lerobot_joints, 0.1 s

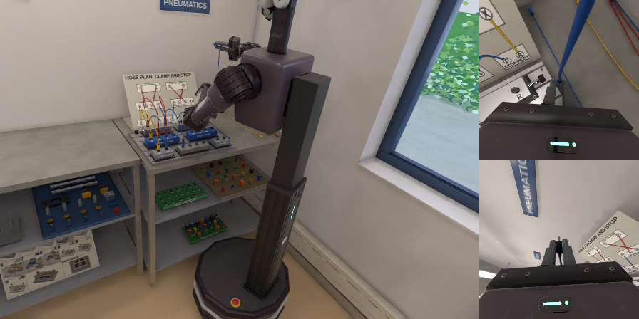R joints 6 29 31 132 -53 -26 -46, 550 -304 1303, 97 25 0, 8 -29 -95, 13. L joints 43 -10 -60 66 -42 -51 54, 497 -257 932, 33 -47 -82, -82 -58 0, 12. Torso joints 815. Base. Camera -458 1032 1612, 43 -75 -51, -82 -56 14
{"right_j1.pos": 6.0, "right_j2.pos": 29.3, "right_j3.pos": 30.9, "right_j4.pos": 131.6, "right_j5.pos": -53.0, "right_j6.pos": -25.7, "right_j7.pos": -46.0, "right_grip.pos": 11, "left_j1.pos": 42.6, "left_j2.pos": -10.5, "left_j3.pos": -59.9, "left_j4.pos": 65.7, "left_j5.pos": -41.7, "left_j6.pos": -50.6, "left_j7.pos": 53.7, "left_grip.pos": 11, "t1.pos": 815.1, "forward.pos": 0.0, "left.pos": 0.0, "turn_left.pos": 0.0}

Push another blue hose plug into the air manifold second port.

{"right_j1.pos": 6.0, "right_j2.pos": 29.3, "right_j3.pos": 30.9, "right_j4.pos": 131.6, "right_j5.pos": -53.0, "right_j6.pos": -25.7, "right_j7.pos": -46.0, "right_grip.pos": 0, "left_j1.pos": 42.6, "left_j2.pos": -10.5, "left_j3.pos": -59.9, "left_j4.pos": 65.8, "left_j5.pos": -41.7, "left_j6.pos": -50.6, "left_j7.pos": 53.7, "left_grip.pos": 0, "t1.pos": 815.1, "forward.pos": 0.0, "left.pos": 0.0, "turn_left.pos": 0.0}
